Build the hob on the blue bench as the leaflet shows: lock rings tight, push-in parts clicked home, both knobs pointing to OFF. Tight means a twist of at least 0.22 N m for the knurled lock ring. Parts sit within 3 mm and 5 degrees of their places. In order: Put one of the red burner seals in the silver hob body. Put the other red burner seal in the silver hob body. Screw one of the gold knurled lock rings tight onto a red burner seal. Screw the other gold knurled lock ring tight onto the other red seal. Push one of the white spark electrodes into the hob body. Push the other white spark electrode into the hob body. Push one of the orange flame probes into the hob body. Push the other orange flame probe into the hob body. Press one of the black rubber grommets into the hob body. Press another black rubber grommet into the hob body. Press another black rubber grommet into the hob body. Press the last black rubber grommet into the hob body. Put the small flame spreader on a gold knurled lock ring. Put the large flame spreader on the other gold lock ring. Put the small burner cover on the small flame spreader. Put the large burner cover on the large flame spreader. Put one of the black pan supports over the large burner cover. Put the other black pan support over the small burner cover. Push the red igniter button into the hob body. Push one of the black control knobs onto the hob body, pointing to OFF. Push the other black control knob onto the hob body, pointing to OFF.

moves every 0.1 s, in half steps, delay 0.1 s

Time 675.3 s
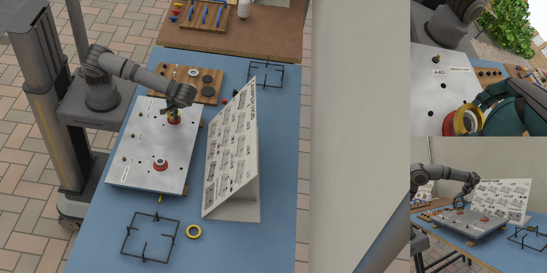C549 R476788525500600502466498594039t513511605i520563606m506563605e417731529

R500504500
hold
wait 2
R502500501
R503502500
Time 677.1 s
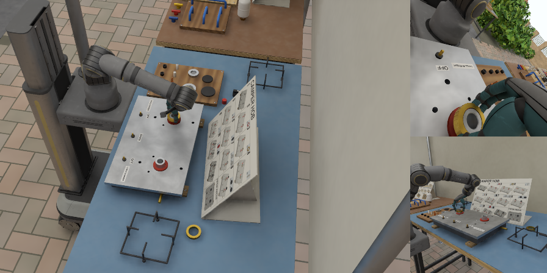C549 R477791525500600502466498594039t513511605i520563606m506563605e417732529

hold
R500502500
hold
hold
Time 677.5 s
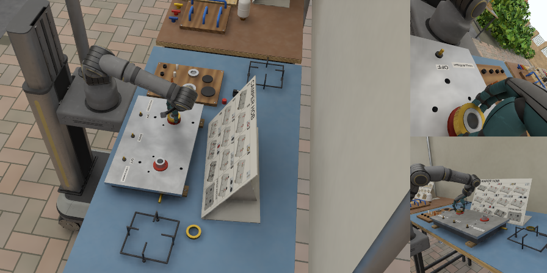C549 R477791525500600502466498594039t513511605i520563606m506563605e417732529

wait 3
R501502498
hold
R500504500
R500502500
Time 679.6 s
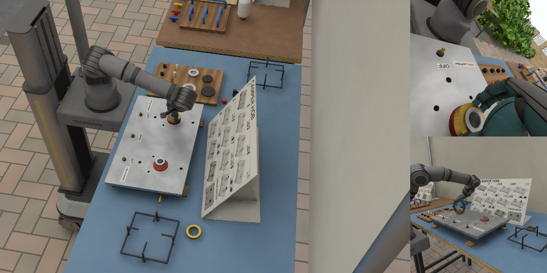C549 R477792525500600501466499594039t513511605i520563605m506563606e417732529

hold
hold
R500502500500502500500
R500502500500512500500
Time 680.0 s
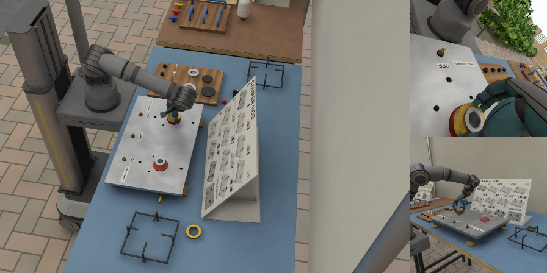C549 R477792525500600500467500594039t513511605i520563605m506563606e417732529

R500502500500526500500
R502502501500542500500
R502502501500556500500
R500502500500564500500
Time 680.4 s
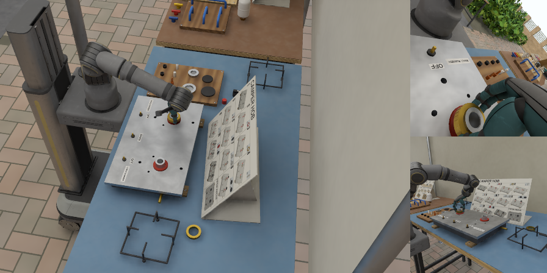C549 R477792525500600500489500599039t513511604i520563605m506563605e413729531

R501502498502566501500
R501502498502566501500
R501502498502566501500
R501502498500566500500m499487495
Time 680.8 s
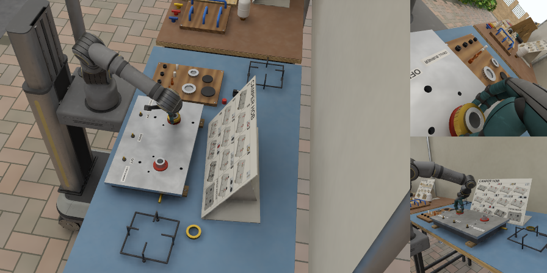C549 R477792525500600501530500595039t512511604i520563605m506563605e408724537

R501502498500566500500
R501502498500566500500
R501500498500566500500
R501500498499566502500
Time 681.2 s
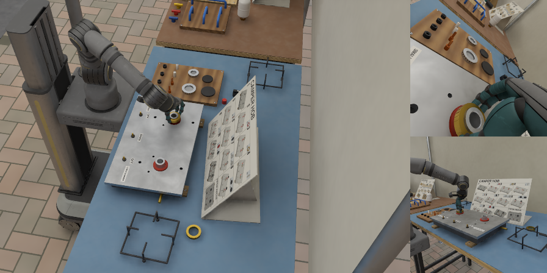C549 R477792525500600501566500575039t512511604i520563605m505563605e405718548

R500502500499564502500
R500502500500564500500
R498502499500564500500
R500502497502566501500
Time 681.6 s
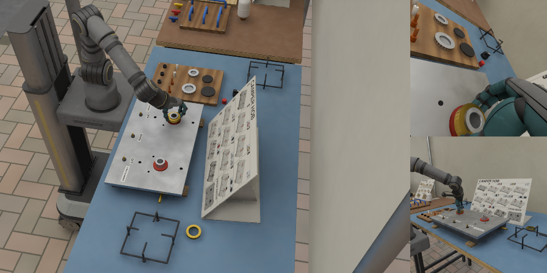C549 R477792524500600500591500542039t512511604i520563605m505563605e407714564

R500502497502566501500
R498500499500566500500t505525495
R498502499500564500500
R500502500499564502500
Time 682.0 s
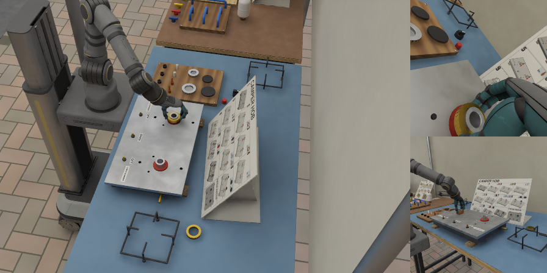C549 R477792524500600501600500496039t513512604i520563605m505563605e410715580

R500502500500564500500
R499502502500564500500
R499502502500560500500
R499502502502542501500
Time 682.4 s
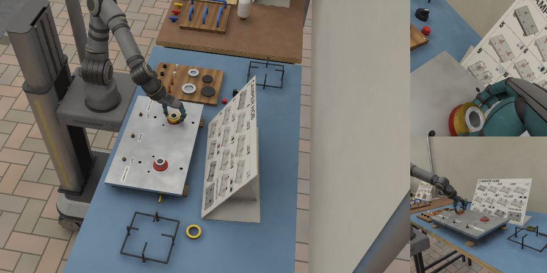C549 R477792524500600501591500458039t514512605i520563605m505563605e413719594

hold
Rt501525495m500487496
hold
hold
R502502501499504502500
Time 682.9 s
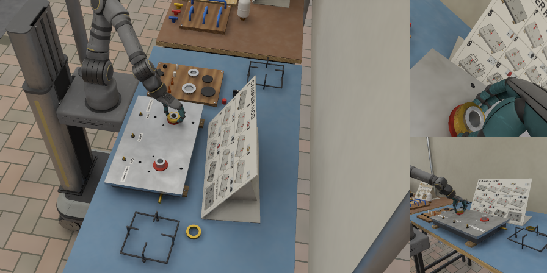C549 R477792524500600501588500453039t514512605i520564605m505563605e414720597

R502502501499516502500
R502502501500534500500
R502500501502554501500
R500502500502568501500
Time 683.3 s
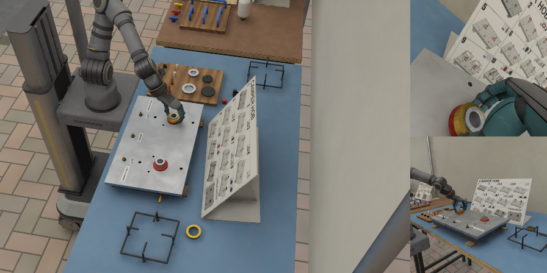C549 R477792524500600501578500437039t513512605i520563605m505563605e417724603

R500502500500576503500
R500502500499578502500
R500502500500578500500
R500502500500578500500
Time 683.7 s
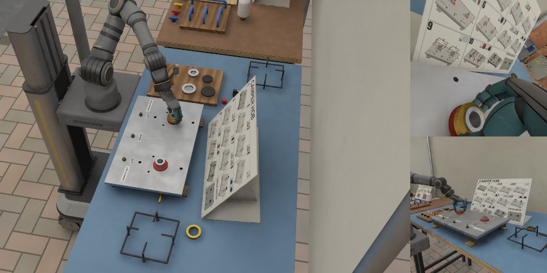C549 R476792524500600501539501408039t513512605i520563605m505563605e428741616

R500502500502578501500
R502502501502580501500
R502502501502580501500
R502502501500578500500
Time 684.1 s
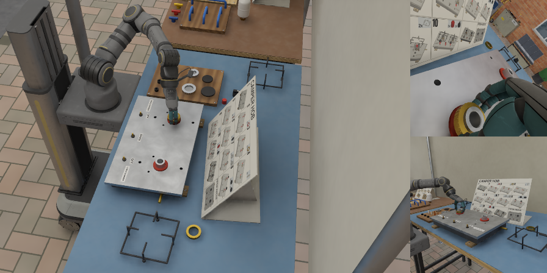C549 R476792524500600501490501401039t512512605i520564605m505563605e440755619

R500502500500578500500
R502502501500578500500
R502502501502578501500
R502502501502578501500
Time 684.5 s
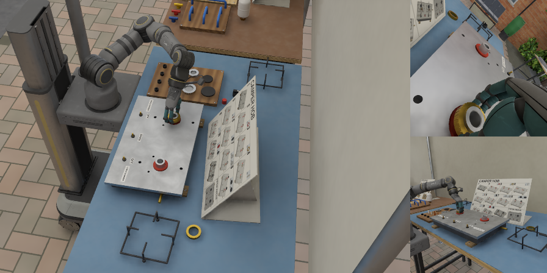C549 R476793524501600500443501418039t512512605i520563605m505563605e449762613

R502500501503578500500
R502500501501578498500
R502502501501578498500
R502502501502578501500
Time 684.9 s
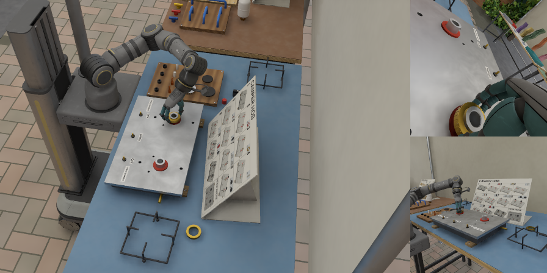C549 R476793525501600500408501460039t513512605i520563605m505563605e457764602

R502500501503578500500
R502500501503564500500
R503500500501538498500
hold
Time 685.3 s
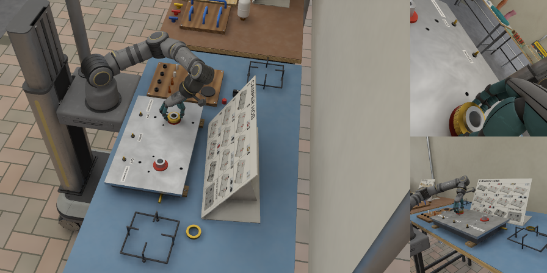C549 R476793525500600500400500494039t513512605i520563605m505563605e461765593

hold
hold
R501500498500500500500
hold
hold
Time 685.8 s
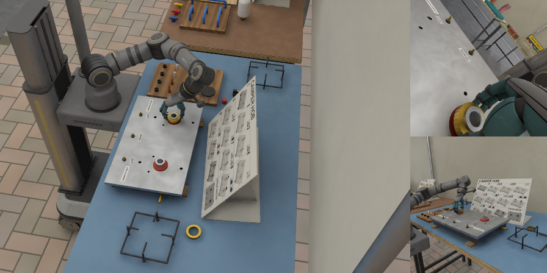C549 R476793525500600499400500496040t512511605i520564605m505563605e462765592

hold
Rt502516497i499492498m500493498
Rt500503500i500499500m500499500
Rt500499500i500501500m500501500
Rt500499500i500502500m500501500
Rt500499500i500502500m500502500
Rt500498500i500502500m500502500
Rt500494500i500507500m500508500
Rt500492500i500510500m500511500
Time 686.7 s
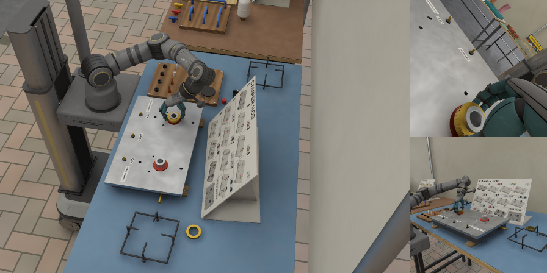C549 R476793525500600500400500496048t512507605i520568605m505567605e462765592

Rt500494500
Rt500497500
R498498499501492498500
R500498500501472498500e483472524
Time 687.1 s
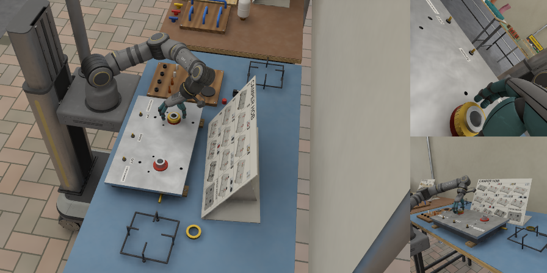C549 R476793525500600500400500494062t512501605i520576605m505576605e461765592

R500498500501448498500t500501500e463444545
R500500500500420500500e441422563
R501500498500400500500e430432572
R501500498500388500500
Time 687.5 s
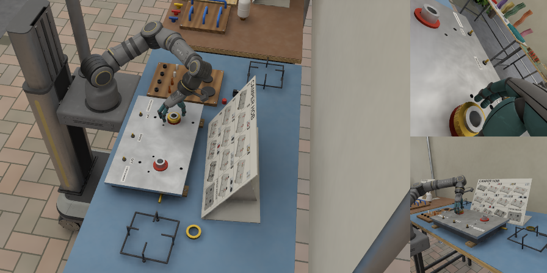C549 R476793525501600501412501452061t512502605i520576605m505576605e453753602

R501500498498386499500
R501500498498386499500
R501500498498388499500
R500498497497388500500
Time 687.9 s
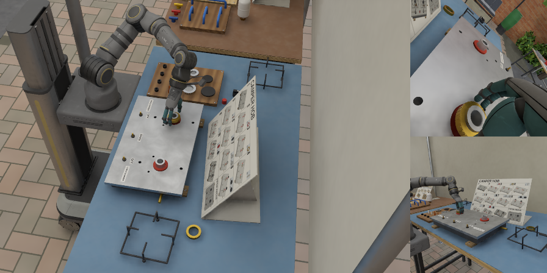C549 R477793525501600502474502404061t512502605i520576605m505576605e437743613

R500498497498388499500
R500500500498388499500
R501500498498388499500e387402426
R501500498498388499500e389410396
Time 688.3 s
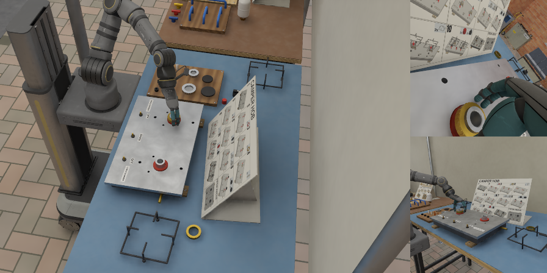C549 R477792525500600501535501406061t512502605i520576605m505576605e416726606

R501500498498388499500e398424375
R500504497500388500500e419446372
R501506498500388500500
R501504498500388500500
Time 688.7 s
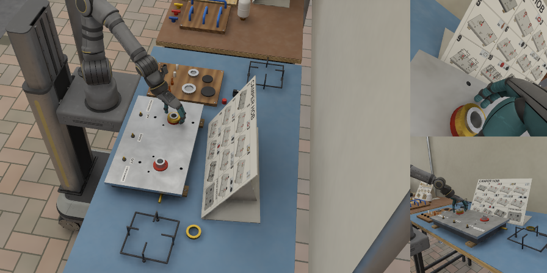C549 R477793525500600502588501452061t512502605i520576605m505576605e401715584

R501500498498388499500
R503498497498388499500
R503498497500386497500
R501498498501386498500
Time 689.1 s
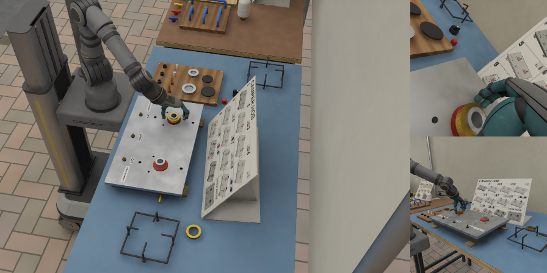C549 R477793524499600501595500530061t512502605i520576605m505576605e404714569

R498498499501386498500
R500500500500388500500
R500500500500388500500e545528420
R500500500500388500500
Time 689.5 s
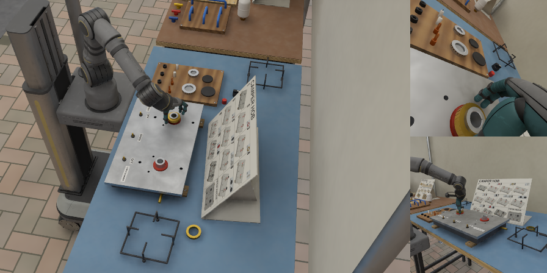C549 R477793525499600500552500585061t512502605i520576605m505576605e414717554

R498500499501388498500
R500500500501388498500
R500500500500396500500
R501500498500416500500
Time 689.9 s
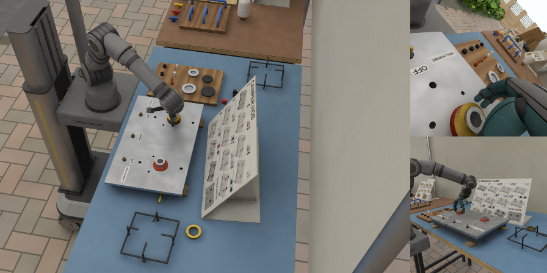C549 R477793525500600500493500600061t512502605i520576605m505576605e422724543

R501500498500440500500
R500500500500468500500
hold
hold
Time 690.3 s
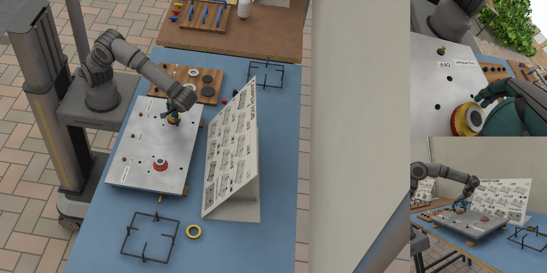C549 R477793525500600501466499594061t512502605i520576605m505576605e425726542

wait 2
Rt500499500i499502500m500497500
Rt500496500i497506500m499485495
Rt501491500i495510500m499466479
Rt501489499i495510499m500465464
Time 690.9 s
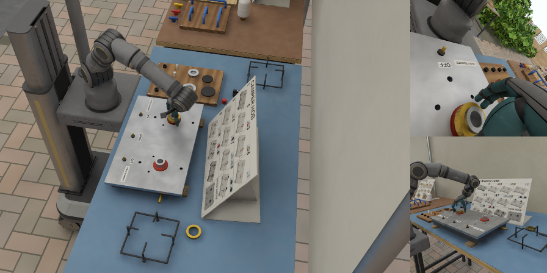C549 R477793525500600500466500594061t512500605i518580605m504566602e425726542

Ri495507498m503475467
R500496490t500496499i497503499
Rm502488476
Rm500498492
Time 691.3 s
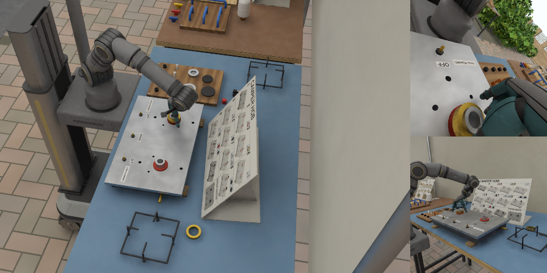C549 R477793524500600500466500594060t513490603i513588604m505538567e425726542

Rt500501500i500498500m500499496
R500498500t500506501i500492501
R500496497497500500500t500512501i500488501
Rt500508501i500492501
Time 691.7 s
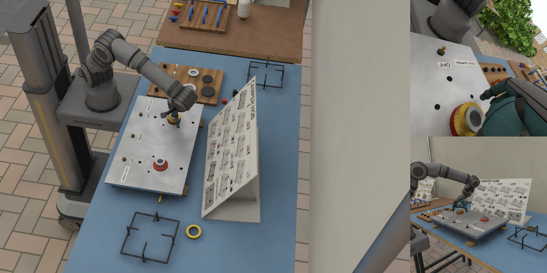C549 R477793525500600500466500594054t513494604i513583605m505537563e425726542

Rt500505500i500494500
Rt500504500
Rt500502500i500499500
Rt500506500i500494500m500500499
Rt499500500i500499500
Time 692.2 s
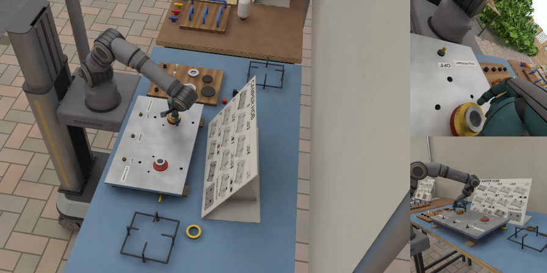C549 R477792524500600499466501594041t513502605i513575605m505537563e425726542

Rt500503500i500496500
Rt499500500
Rt500503500i500494500
Rt500503500
Rt501503500i500495500
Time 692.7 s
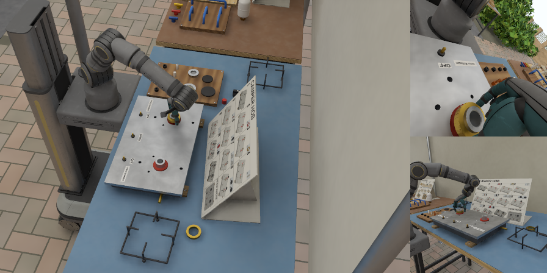C549 R477792524500600499466501594032t513507605i513567605m505537562e425726542

Rt500504500i499495500
Rt500504500i499500500
Rt500504500i500501500
Rt500504500
Rt500504500
Rt500501500i500499500
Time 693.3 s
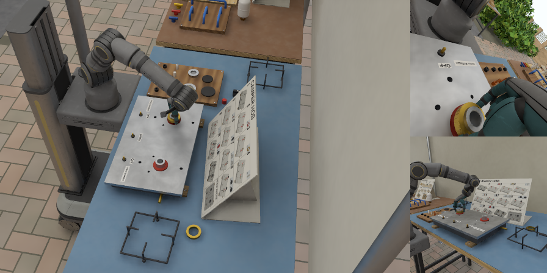C549 R477792524500600499466501594028t513512605i513567605m505537562e425726542

Rt500504500i500494500
Rt501508499i501491499m500500497
hold
Rt501509499i501491499
Rt500509499m500500497
hold
Rm500500497
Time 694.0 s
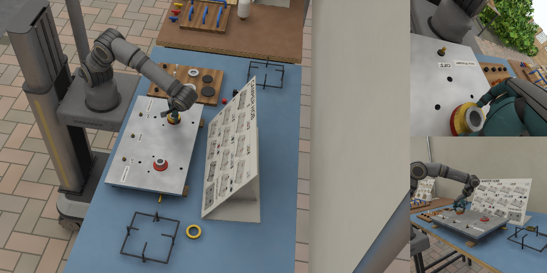C549 R477792524500600499466501594026t513512605i513566605m505537557e425726542

hold
Rm500500498
hold
Rm500500498
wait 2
Rt500506499i500494499m500500501
Rt500497500i500503500m500500502
Rt499495500i501505500m500500503
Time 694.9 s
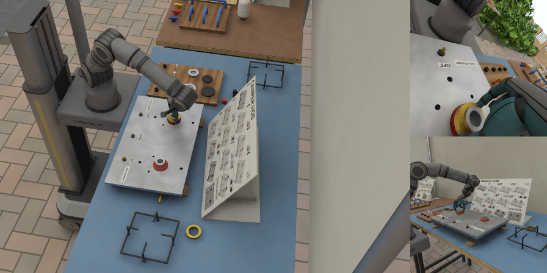C549 R477792524500600499466501594027t513512604i513567605m505537555e425726542

Rt494497500i507503500m500500503
Rt486501500i513499500
Rt483505500i517495500m500500502
Rt486508499i513493500
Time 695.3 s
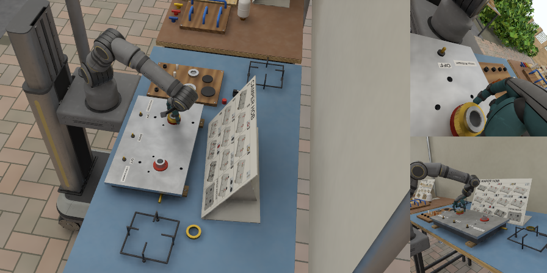C549 R477792524500600499466501594030t500510605i526568605m505537558e425726542

Rt494509500i506492500m500500502
Rt502511500i498490499
Rt506512501i494489499
Rt508508501
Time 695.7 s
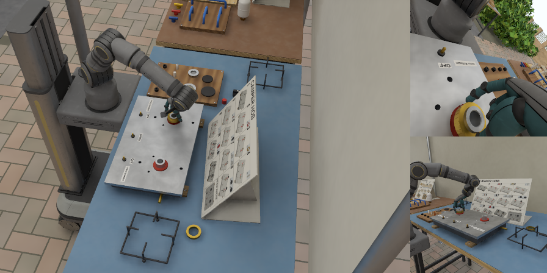C549 R477792524500600499467501594017t495519605i530560605m505537560e425726542

Rt509506501i495493499
Rt510506500i494494498
Rt511506500i492494498
Rt512506499i491494498m500500501
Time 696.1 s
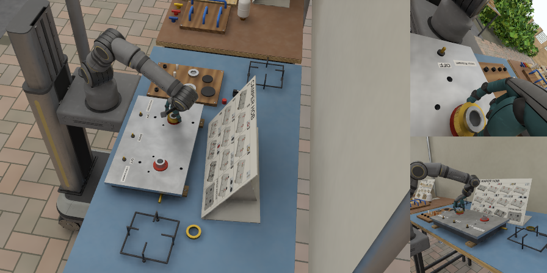C549 R477792524500600499466501594020t499517605i527562605m505537560e425726542

Rt513506499i490494499
Rt513507499i490493499
Rt512509499i491492499
Rt510510499i494491499
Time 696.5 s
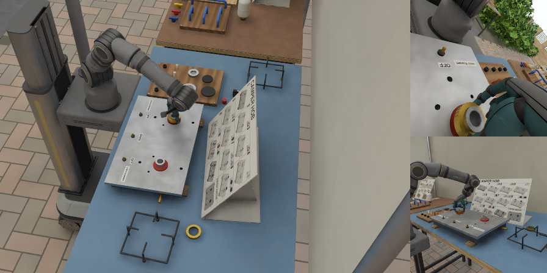C549 R477792524500600499466501594026t510513605i515566605m505537560e425726542

Rt505500500i496500500
Rt503497500i498503500
Rt501496500i499504500
Rt497497500i504503500
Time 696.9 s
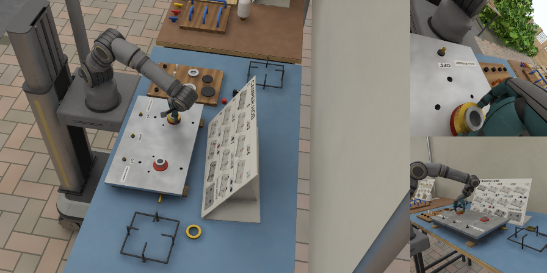C549 R477792524500600499466501594030t515510605i511569605m505537560e425726542

Rt488499500i511501500
Rt482504500i518496500
Rt482507499i518493500
Rt489509499i510492500
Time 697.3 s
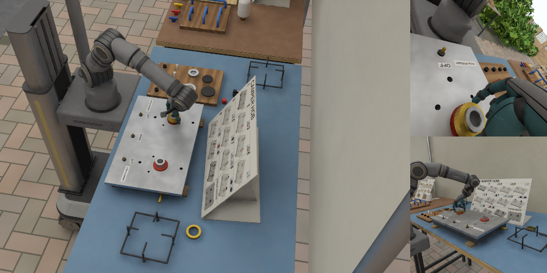C549 R477792524500600499466501594028t498511605i528567606m505537560e425726542

Rt498510500i501491499
Rt505512501i495489499
Rt507511500i495490498
Rt509508501i495492499
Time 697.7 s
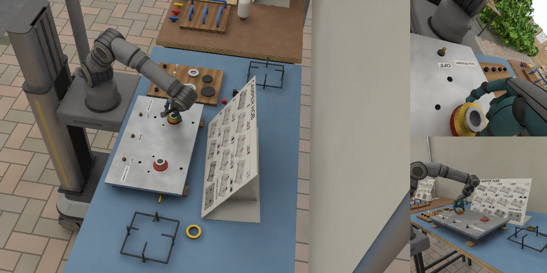C549 R477792524500600499466501594017t495519605i530560605m505537560e425726542

Rt510506501i494493499
Rt511505500i492494498
Rt512506499i491494498
Rt512507499i490494498
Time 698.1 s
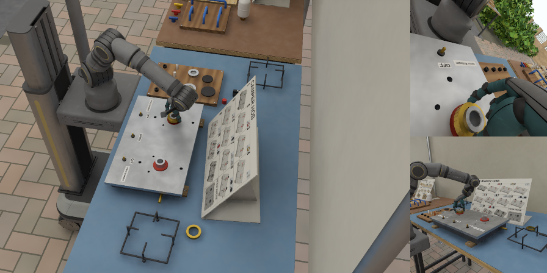C549 R477792524500600499466501594022t500515605i525563605m505537560e425726542

Rt513507499i491493499
Rt512508499i491492499
Rt511510499i493491499
hold
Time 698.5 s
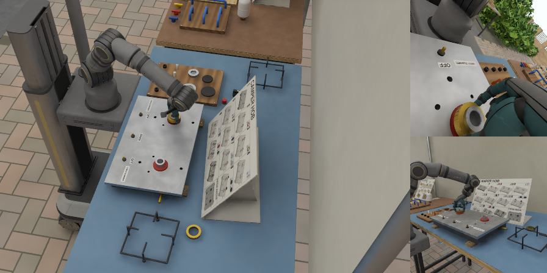C549 R477792524500600499466501594026t512513605i514566605m505537560e425726542

Rt504498500i497502500
Rt502495500i498505500
Rt499495500i501505500
Rt491498500i508502500
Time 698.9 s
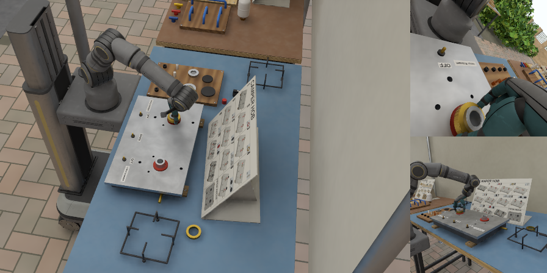C549 R477792524500600499466501594032t515509605i511570605m505537560e425726542

Rt484502500i516498500
Rt481507499i519493500
Rt486508499i514492500
Rt495510499i505491499
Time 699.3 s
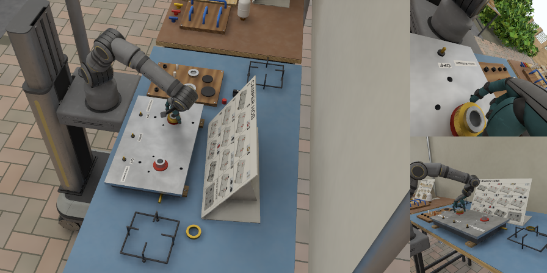C549 R477792524500600499466501594023t494514604i532564606m505537560e425726542

Rt503511501i497490499
Rt507512501i494489499
Rt508508501i494492499
Rt508507501i494493499
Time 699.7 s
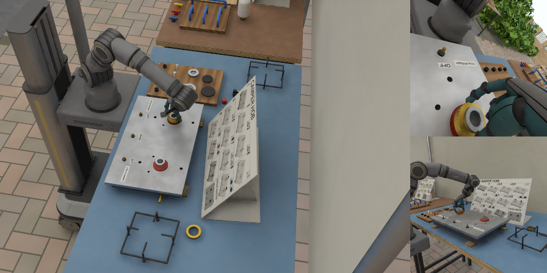C549 R477792524500600499467501594017t495519605i530560605m505537560e425726542

Rt510506500i493494498
Rt511506499i492494498
Rt513506499i491494498
Rt513507499i490493499
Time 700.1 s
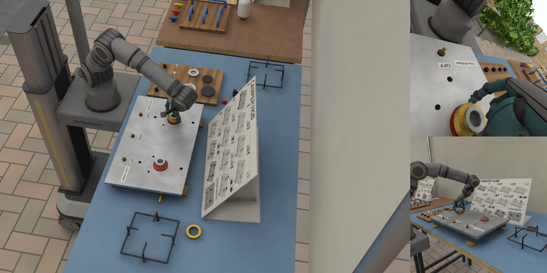C549 R477792524500600499466501594022t501515605i524563605m505537560e425726542

Rt513508499i491492499
Rt512509499i492491499
hold
Rt504499500i496501500
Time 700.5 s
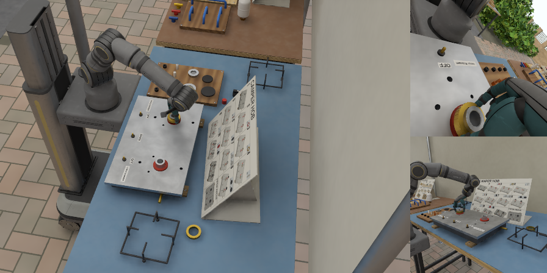C549 R477792524500600499466501594026t513512605i513566606m505537560e425726542

Rt502496500i497504500
Ri499504500
Rt495497500i505503500
Rt487500500i514500500
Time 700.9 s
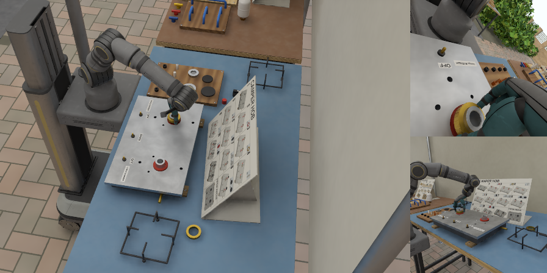C549 R477792524500600499466501594032t514509605i512570606m505537560e425726542

Rt481505499i519495499
Rt483508499i517493500
Rt491509499i508492500
Rt500511500i499490499
